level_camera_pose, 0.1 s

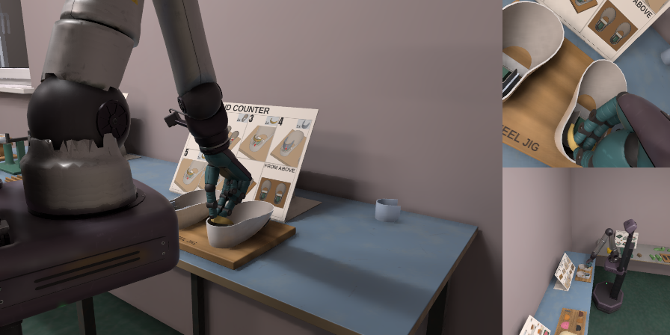R -69 293 793, -18 95 -25, 63 31 72, 1, tips 15 37 124, 23 55 126, 6 52 126, -10 42 59, -22 40 53. Base. Camera 1160, 0 24 97, 100 0 0
R483573448482595475563531572001t500500500i500500500m500500500r500500500l500500500 B500500500

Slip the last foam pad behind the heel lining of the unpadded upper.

R483573448482595475563531572000t500506498i500498499m499497498
